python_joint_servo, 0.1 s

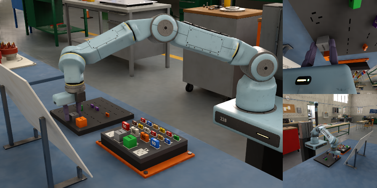R joints 29 63 16 50 -39 82 -130, 696 -273 39, 0 -1 -100, -100 -1 0, 35. Torso joints 509. Base. Camera 1204 792 537, -56 -75 -35, -80 60 -2
arm.servo_j([0.508, 1.100, 0.280, 0.865, -0.681, 1.426, -2.263])
arm.gripper.move(0.035)
torso.move(0.509)
base.move(0.000, 0.000, 0.000)

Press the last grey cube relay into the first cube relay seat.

arm.gripper.move(0.000)
